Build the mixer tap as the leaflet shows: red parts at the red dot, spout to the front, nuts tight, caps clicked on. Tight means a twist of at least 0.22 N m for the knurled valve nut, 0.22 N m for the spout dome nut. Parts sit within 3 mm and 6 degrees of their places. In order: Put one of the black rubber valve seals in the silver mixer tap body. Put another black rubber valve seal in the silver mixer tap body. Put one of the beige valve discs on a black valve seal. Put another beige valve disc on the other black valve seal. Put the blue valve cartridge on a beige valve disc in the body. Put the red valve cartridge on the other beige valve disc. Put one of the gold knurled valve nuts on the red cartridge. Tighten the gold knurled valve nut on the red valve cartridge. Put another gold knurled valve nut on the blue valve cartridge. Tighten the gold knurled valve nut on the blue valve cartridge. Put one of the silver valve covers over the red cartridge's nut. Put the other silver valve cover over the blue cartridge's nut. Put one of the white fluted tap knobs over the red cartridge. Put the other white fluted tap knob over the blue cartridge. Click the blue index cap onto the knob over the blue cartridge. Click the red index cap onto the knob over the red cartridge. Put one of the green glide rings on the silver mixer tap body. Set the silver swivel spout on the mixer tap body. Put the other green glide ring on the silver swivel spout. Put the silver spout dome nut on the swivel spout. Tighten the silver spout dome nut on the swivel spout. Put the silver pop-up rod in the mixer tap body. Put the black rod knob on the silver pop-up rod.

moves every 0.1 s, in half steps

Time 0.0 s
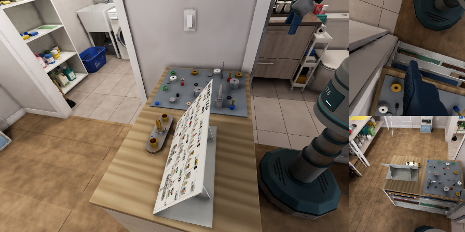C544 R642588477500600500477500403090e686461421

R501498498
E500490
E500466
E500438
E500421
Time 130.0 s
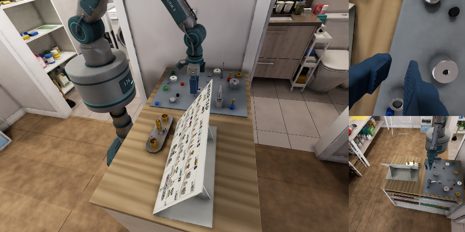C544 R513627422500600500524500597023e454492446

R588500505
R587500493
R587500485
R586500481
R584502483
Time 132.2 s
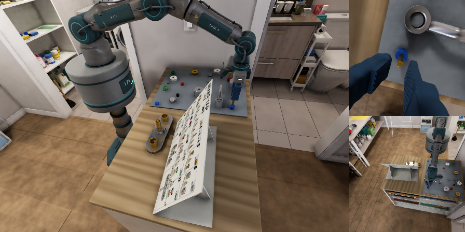C544 R562635414501600500524500597023e477535442

R496528493
R498526499
R498526500500500500500
R497526503
R496516501
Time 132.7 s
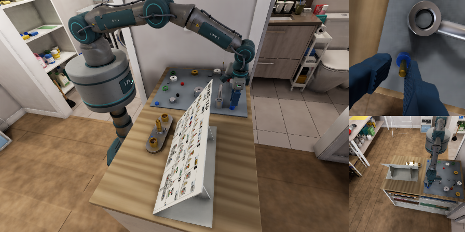C544 R562643413500600500524500597023e478542442

hold
hold
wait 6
R496496501500500500483
R496496499
hold
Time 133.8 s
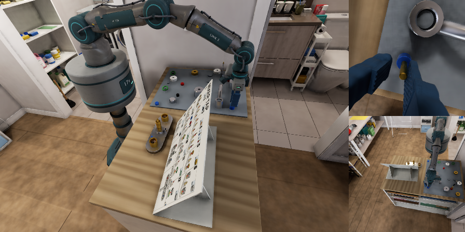C544 R561644412500600500524500597016e478542442

hold
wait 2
R497498503500500500497
hold
hold
R496494501
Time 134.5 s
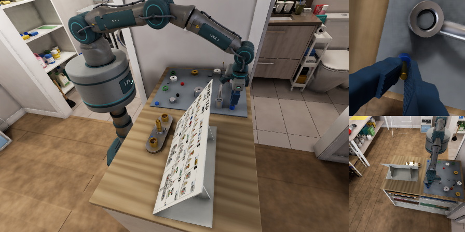C544 R561644412500600500524500597008e478542442

R496490501
R498482500
R499476502
R499468502
R496460501
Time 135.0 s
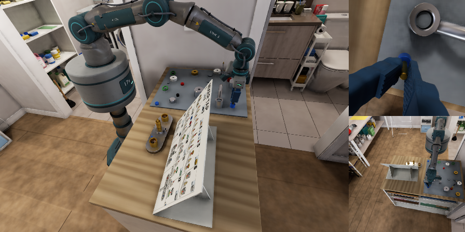C544 R561640412500600500524500597008e478539442

R494452501
R490446502500502500500
R477444508
R461448510
R439460513
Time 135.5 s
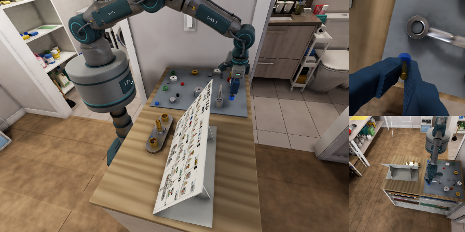C544 R557627413500600500525500597008e474525443

R423474516
R413484516
R409488517
R410490519500502502500
R412490520
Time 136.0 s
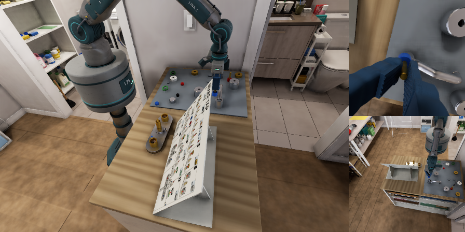C544 R538623417501600500525500597008e463503445

R412490521
R412490519
R410490518
R411490517
R412492511501502502500
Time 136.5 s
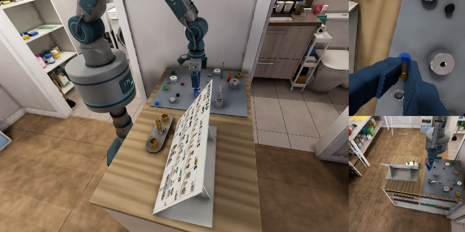C544 R513621422500600500526500597008e451488447

R411492501
R416492479
R424492459
R435494443
R441496435500502500500
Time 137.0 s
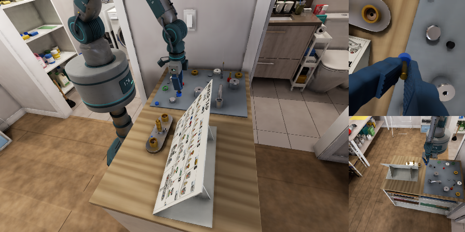C544 R493620415500600500526500596008e440481443

R444496432
R443496431
R444496433
R444496435
R444496433499502502500
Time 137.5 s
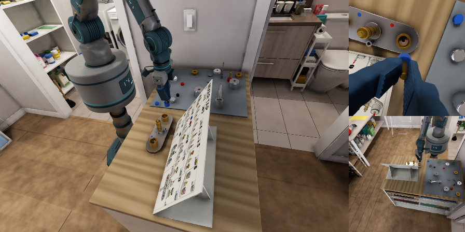C544 R478620397501600501527499596008e432480434

R443494431
R449496429
R456498427
R467500422
R475502420498502501500
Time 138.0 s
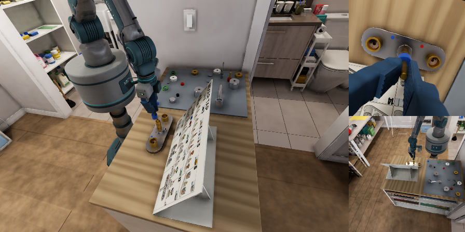C544 R467620379500600501528499596008e426482424

R483508426
R487512435
R492522452
R494532466
R497536484
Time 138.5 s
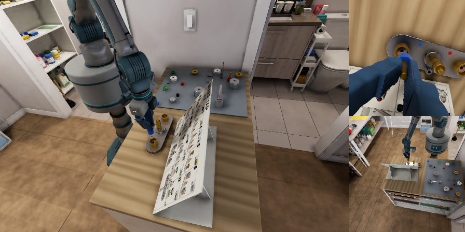C544 R463625361500600501529499596008e426490413

R498534494
R499528502
R499522502
R499514502
R499508502
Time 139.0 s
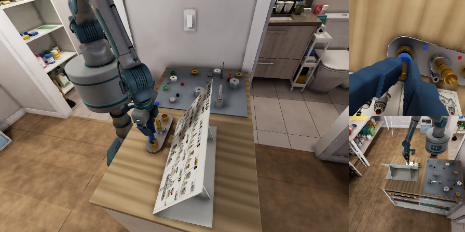C544 R463633360500600500529500596008e428495410

hold
hold
hold
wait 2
R501496502
hold
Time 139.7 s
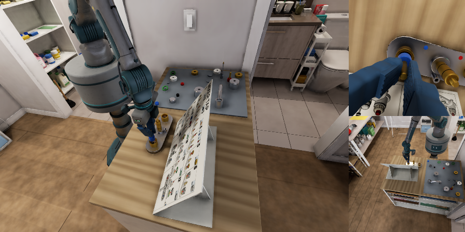C544 R463633360500600500529500596008e429495410

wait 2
R499500502
R499504504
R499506504
R499504504
R499502502
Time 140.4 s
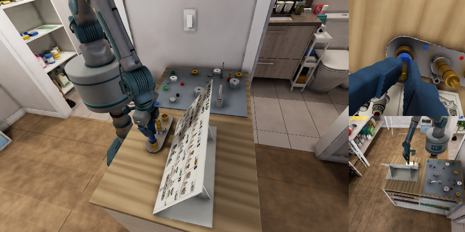C544 R464635360500600500529500596008e429496409

hold
hold
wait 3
R498498501
hold
R499500502
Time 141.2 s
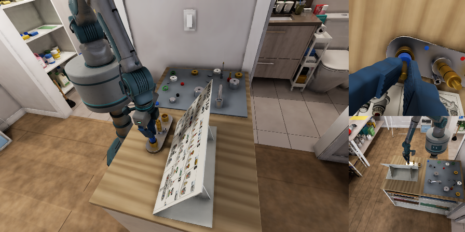C544 R463635360500600500529500596008e429496409

R499500502
R499502502
hold
R499500502
hold
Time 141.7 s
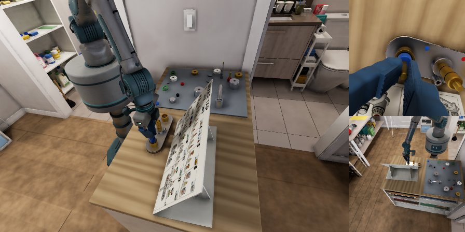C544 R464636360500600500529500596008e430497409

R499500502
R499500502
R499500502
R497500503
R497500503
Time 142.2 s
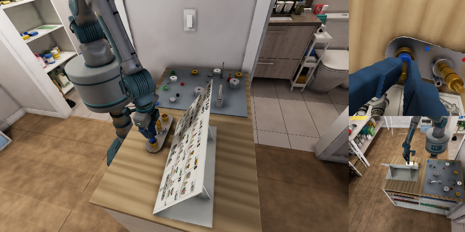C544 R463637360500600500529500596008e430497408

R499500502
R501500502
R499500502
R499500502
R499500502
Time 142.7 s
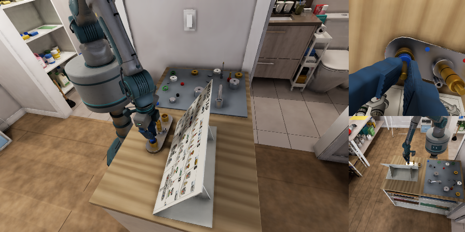C544 R463638360500600500529500596008e430498408

R499500502
R499500502
R499500502
R499500502
R499500502
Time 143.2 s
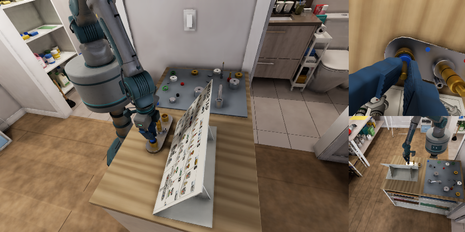C544 R464639360500600500529500596008e430498408

R499502502
hold
R499502502
R499498502
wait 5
R499498502500500500514
hold
hold
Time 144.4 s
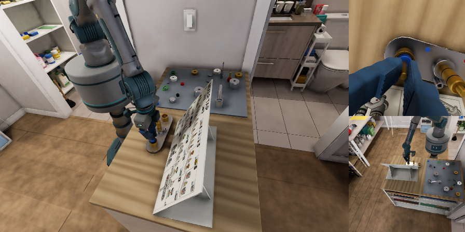C544 R464639360500600500529500596013e430498408

hold
hold
hold
R499496504
R500496506
R500490506
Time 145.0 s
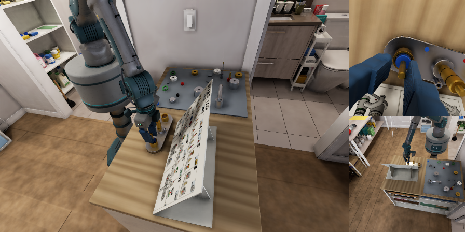C544 R464639361500600500529500596022e430498408

R499480504
R499478504
hold
R499494502
hold
hold
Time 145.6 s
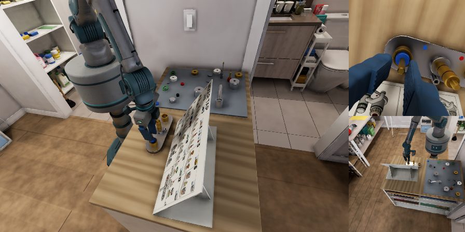C544 R464636361500600500529500596022e430496409

R499494502
R499490502
R499484502
R497476503
R499468502
